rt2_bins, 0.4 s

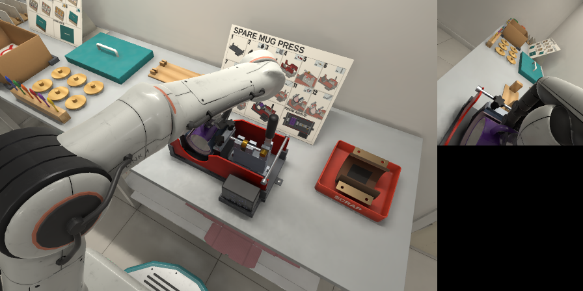R 635 64 152, 8 9 -99, 13 99 10, 0, tips 21 58 176, 33 71 178, 8 71 177, -14 61 79, -31 60 72. Base. Camera 223 -234 730, 50 31 -81, 51 -86 -2

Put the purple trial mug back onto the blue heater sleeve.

0 128 128 130 128 128 128 255 127 122 129 129 133 129 128 132 129 128 128 128 128 128 128 128 128 128
